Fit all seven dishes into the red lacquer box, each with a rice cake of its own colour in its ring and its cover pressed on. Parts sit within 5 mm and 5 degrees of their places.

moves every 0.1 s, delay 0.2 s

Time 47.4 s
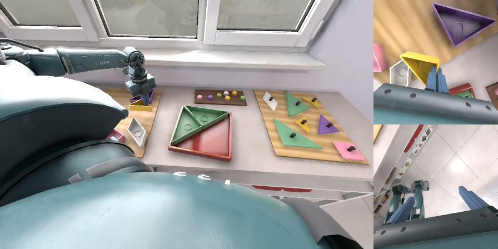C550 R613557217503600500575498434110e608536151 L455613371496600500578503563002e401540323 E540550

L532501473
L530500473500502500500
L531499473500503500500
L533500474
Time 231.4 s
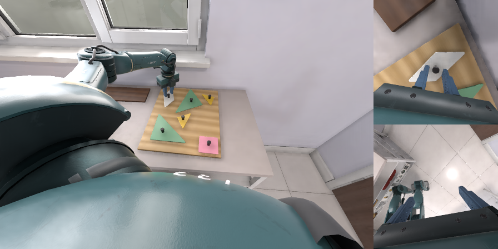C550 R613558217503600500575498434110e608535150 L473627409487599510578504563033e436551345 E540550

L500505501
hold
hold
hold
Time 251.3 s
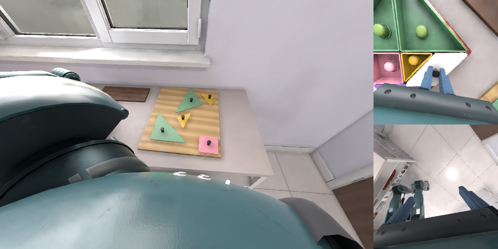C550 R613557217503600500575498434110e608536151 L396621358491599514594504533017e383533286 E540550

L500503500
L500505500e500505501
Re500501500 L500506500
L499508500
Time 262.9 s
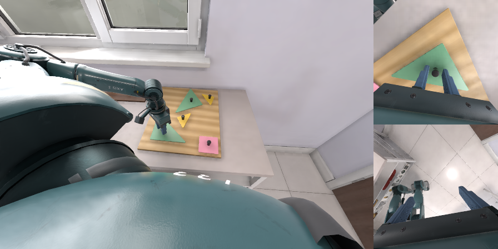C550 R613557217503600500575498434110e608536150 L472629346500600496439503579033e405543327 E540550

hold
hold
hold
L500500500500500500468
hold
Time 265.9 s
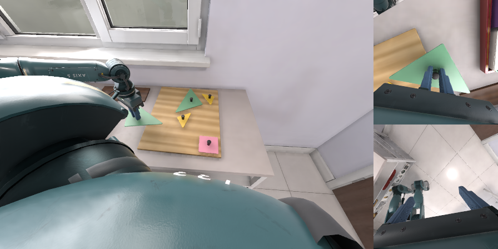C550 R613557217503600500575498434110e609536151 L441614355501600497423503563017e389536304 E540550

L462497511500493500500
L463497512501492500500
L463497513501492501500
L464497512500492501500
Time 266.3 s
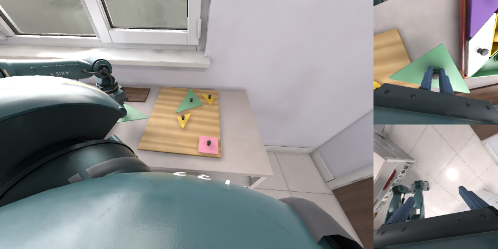C550 R613558217503600500575498434110e608535150 L424613360502600497416503554017e386535297 E540550

L464498511500493500500e498502495
Re501502501 L463498511500493500500e498503496
L461499511500492501500e500502498
L461499512500492501500
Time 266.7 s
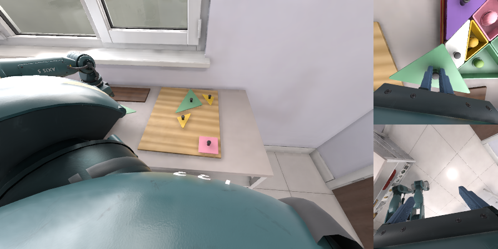C550 R613558217503600500575498434110e608535150 L410613364502600497411503546017e385536295 E540550

L463500513501493500500
L464500511501493500500
L464498508500493501500
L466499507500493501500
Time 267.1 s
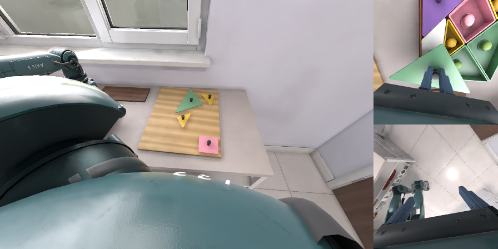C550 R613557217503600500575498434110e609536151 L391612370502600498406503534017e386536297 E540550

L471501507501494500500
L477504506500495500500e502507507
L483505504500497500500e503506507
L492507503e502502505
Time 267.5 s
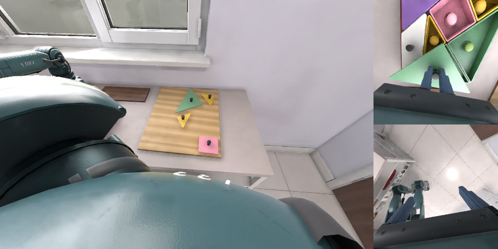C550 R613558217503600500575498434110e608536150 L377613373502600497403503525017e387538300 E540550

Re500500500 L496508501500499501500
L499509501
L500510501
L501508500
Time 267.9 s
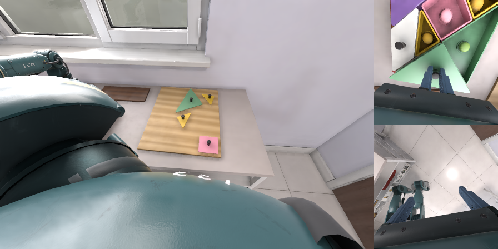C550 R613557217503600500575498434110e609536151 L375616374502600497403502523017e388538302 E540550

L500505499
L500504499
hold
L501501500
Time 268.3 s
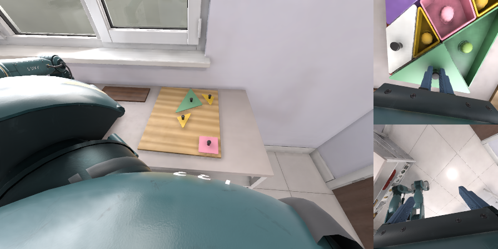C550 R613557217503600500575498434110e608536151 L375620374502600497403502523017e388538303 E540550

hold
L500500499
hold
hold
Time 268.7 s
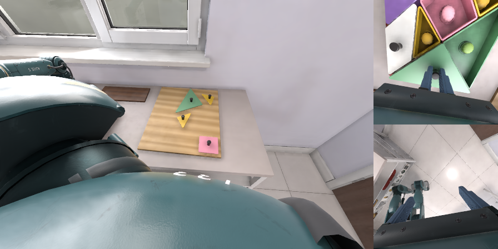C550 R613557217503600500575498434110e608536151 L375620374502600497403502523017e388538303 E540550

hold
L500500500
L500501501
L500502501
L501502501
L501502501
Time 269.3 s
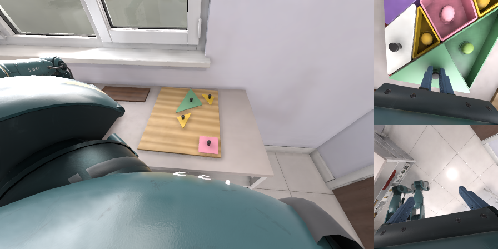C550 R613557217503600500575498434110e608536150 L375620374502600497403502523017e388538304 E540550

hold
hold
L500500499
hold
hold
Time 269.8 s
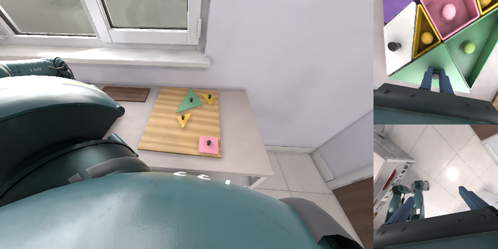C550 R613557217503600500575498434110e608536151 L376621374502600498403502523017e389538304 E540550

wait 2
L501500500
L501501501
L500502501
L500502500
L500502500
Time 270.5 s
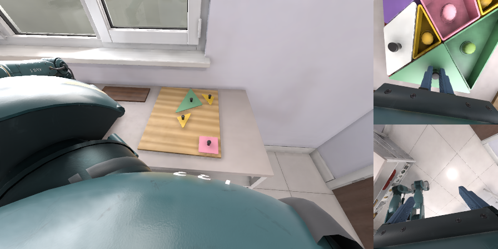C550 R613557217503600500575498434110e608536151 L376622374502600497403502523017e389538304 E540550

L500503500
L500504501
L500506501
L500507501
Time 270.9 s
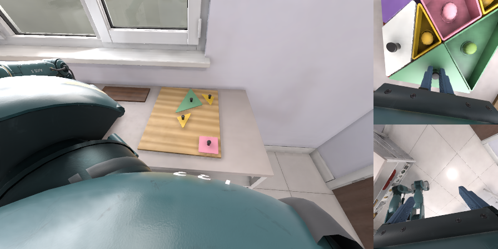C550 R613557217503600500575498434110e608536151 L376623374502600497403503523017e389539305 E540550

L500510501e500505501
Re500501500 L500512501
L500514500
L500516500
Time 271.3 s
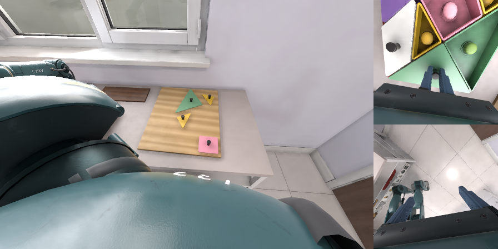C550 R613557217503600501575498434110e608536151 L375622375502600498403502523017e389539305 E540550

L500517501
L500518501
hold
hold
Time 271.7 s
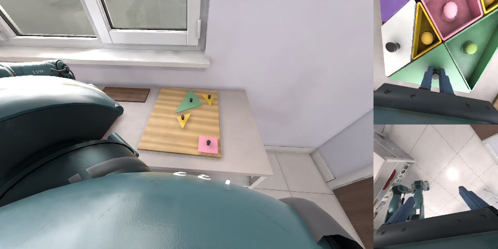C550 R613558217502600501575499434110e608536152 L375623375502600499403502523017e388539306 E540550

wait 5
L500517501
L499516501
L499514501
L499512501
L499509502
L499507502
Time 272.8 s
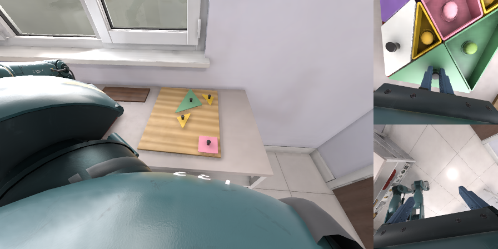C550 R613558217503600501575498434110e608536151 L375623375502600498403502523017e389539306 E540550

L499505501
L499502501
L499500500
L499497500
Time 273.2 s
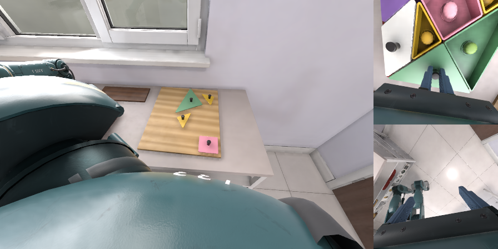C550 R613557217503600500575498434110e608536151 L375622374502600498403502523017e389539305 E540550

L499495500
L500494500
L500496499
L500497500
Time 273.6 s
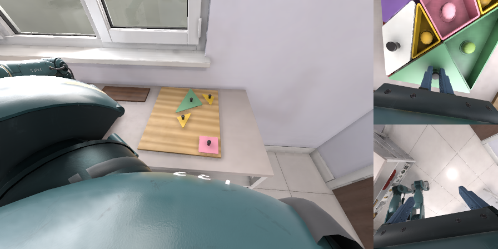C550 R613557217503600500575498434110e609536151 L375621374502600497403502523017e389538304 E540550

L501498500
hold
hold
hold
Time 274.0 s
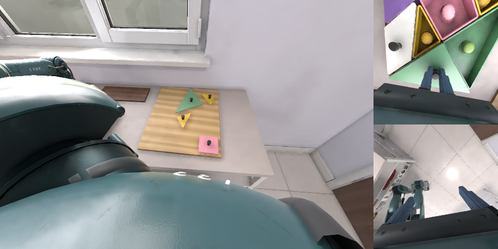C550 R613557217503600500575498434110e609536151 L375620374502600497403502523017e389538304 E540550

hold
L500500500
hold
L500501500
L501502500
L501503501
L500503501
L500503500
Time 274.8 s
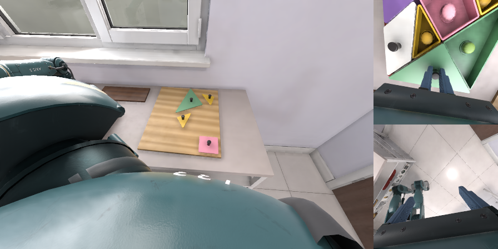C550 R613557217503600500575498434110e609536151 L376621374502600497403502523017e389538304 E540550

L500503500
hold
hold
L500501500
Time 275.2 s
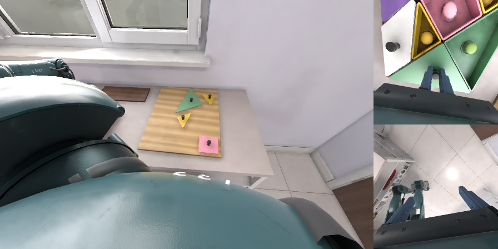C550 R613557217503600500575498434110e608536151 L375623374502600498403502523017e389538305 E540550

hold
hold
L500501500500500500515
L500500500
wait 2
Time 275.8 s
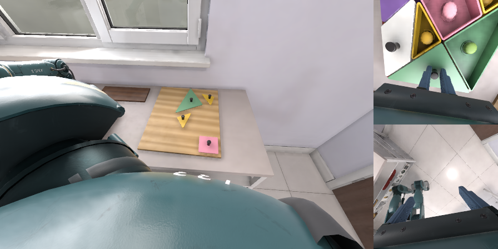C550 R613557217503600500575498434110e608536151 L376623374502600498403502523031e389538305 E540550

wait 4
L500498500e499503497
Re500500500 L499495500
L500490500
L501487500
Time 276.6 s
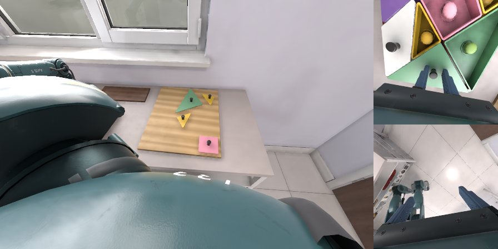C550 R613557217503600500575498434110e609536151 L375621374502600498403502523032e389538304 E540550

L503484500500502500500
L507482501500504500500
L515484503500506500500
L523489504500509500500e499501499
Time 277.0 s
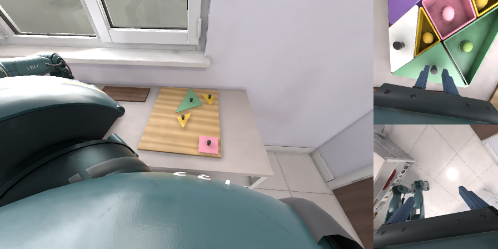C550 R613557217503600500575498434110e609536151 L376616374502600498403502525032e388537302 E540550

L533494506499513500500e501502503
Re500500500 L541498509500515500500e503501508
L547501509500517500500e505501511
L548502509500518500500
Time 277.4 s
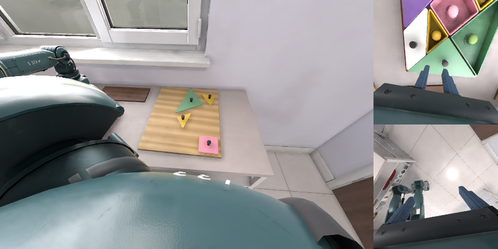C550 R613558217503600500575498434110e608536150 L388612377501600497409502540032e388538303 E540550

L548501510500519499500
L546501509499518499500
L546501510499518500500
L545502510500518500500
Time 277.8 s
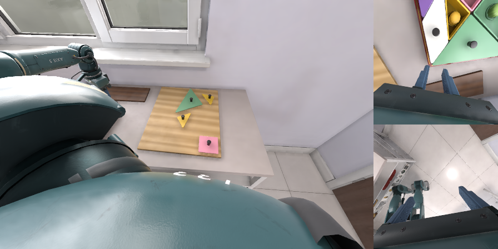C550 R613557217503600500575498434110e609536151 L410612381501600497423503564032e392538310 E540550

L546502510500518500500
L548502510500518500500
L547502508500518500500
L547502507500519500500
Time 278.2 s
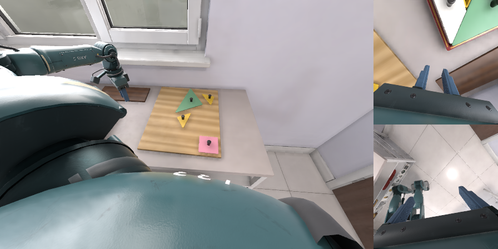C550 R613557217503600500575498434110e609536151 L427612384500600496440503580032e396539317 E540550

L545501508500518499500
L546501511500518499500
L545502512500518500500e527502524
L545502511500518500500
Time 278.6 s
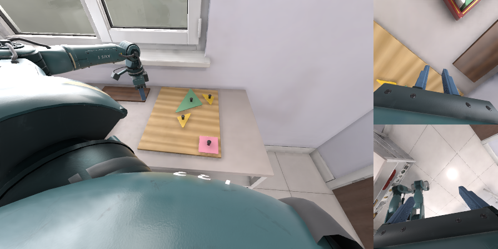C550 R613557217503600500575498434110e609536151 L450613388499600496468503595032e408542330 E540550

L546501510500518500500
L547501509500518500500
L546500510500518500500
L546500511501518500500
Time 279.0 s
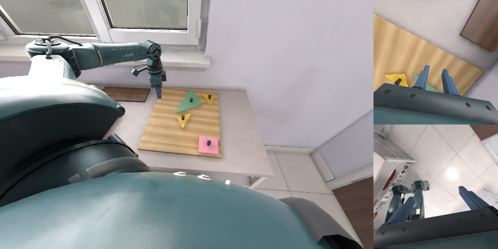C550 R613558217503600500575498434110e608536150 L471614392498600496496503600032e422543339 E540550

L545501510501517499500
L544503509500517499500
L539507507500515500500
L531509505500511500500
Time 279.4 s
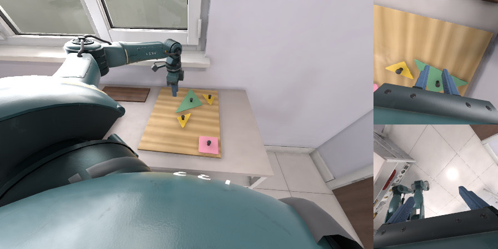C550 R613558217503600500575498434110e608536150 L491615397497600497523503597032e439546346 E540550

L524513504501507500500e525503504
L518515504501504500500
L512514503
L507513501
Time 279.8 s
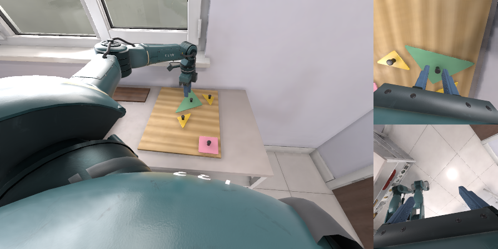C550 R613558217503600500575498434110e608536150 L504620399496600498537503593032e451548348 E540550

L503509500
L502504501
hold
L501501500
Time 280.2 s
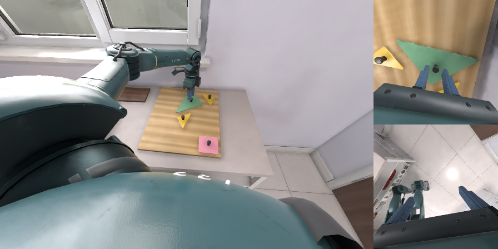C550 R613558217503600500575498434110e608536150 L506624399497600498538503593032e454550348 E540550

hold
hold
hold
L500501499
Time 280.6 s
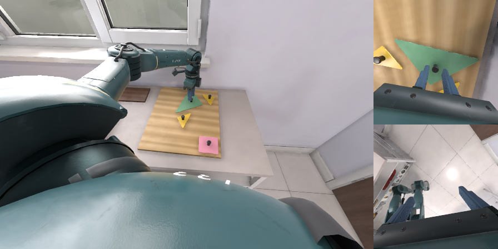C550 R613558217503600500575498434110e608536150 L507625399497600498538503593032e454550348 E540550

L500504499
L500507499
L500509500
L500509500
L500509499
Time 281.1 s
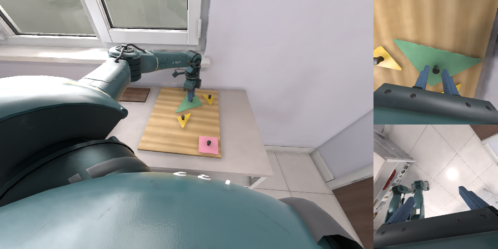C550 R613558217503600500575498434110e608536150 L507627399497600498538503593032e455551348 E540550

L500508499
L500505500
hold
L500500500
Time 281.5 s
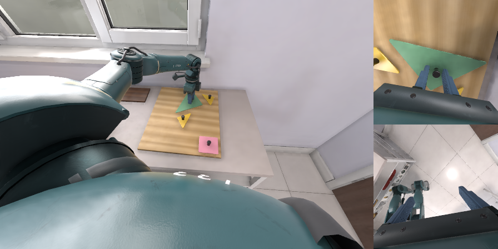C550 R613558217503600500575498434110e608536150 L507631399497600498538503593032e456553348 E540550

hold
hold
L500500500500500500468
hold
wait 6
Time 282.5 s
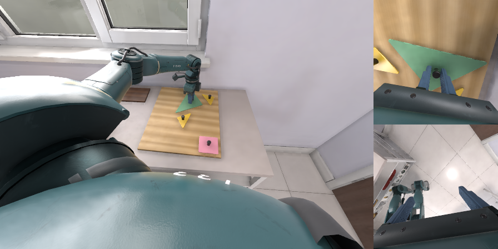C550 R613558217503600500575498434110e608536150 L507631399497600498538503593019e456553348 E540550

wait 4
L500498501
L500495501
L500490500
L500485500
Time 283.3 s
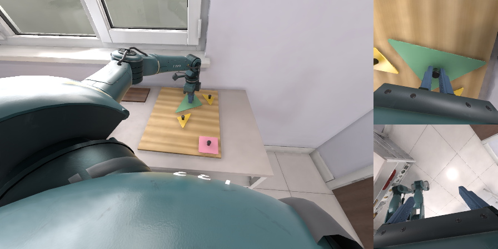C550 R613558217503600500575498434110e608535150 L507630399497600498538503593017e456552348 E540550

L498482500
L495481499
L488482497
L480485495
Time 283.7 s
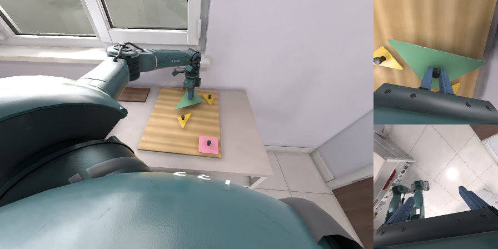C550 R613558217503600500575498434110e608536150 L506623399497600498538503593017e452549348 E540550

L472490493499499500500
L467494492
L465496491500499500500
L463496490500498500500
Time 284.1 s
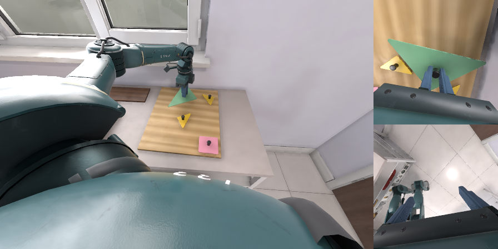C550 R613558217503600500575498434110e608535150 L494618396497600498537503593017e440546346 E540550

L462495490
L462494490
L463494490500499500500
L463495489
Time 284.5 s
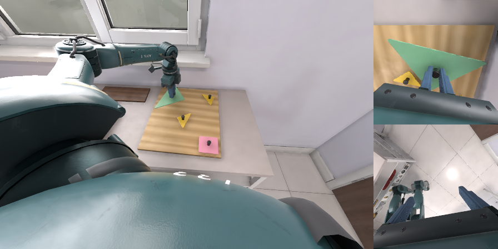C550 R613558217503600500575498434110e608536150 L478616392497600498535503594017e424544340 E540550

L461495490499499500500
L461494491499498500500
L460494491
L461495490500499501500
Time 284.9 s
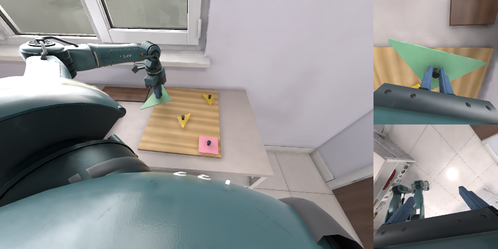C550 R613558217503600500575498434110e608535150 L461613387497600498533503594017e411542332 E540550

L462497490500499501500
L461499490500499500500
L461501491500499500500
L460501490500498500500e482499478
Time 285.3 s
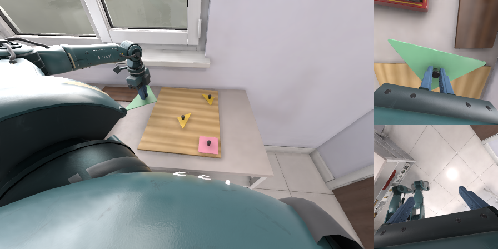C550 R613558217503600500575498434110e608535150 L444612383497600498532503595017e401540323 E540550

Re501502501 L461500490e483500477
L461500489
L462500489500499500500
L463500489499498501500
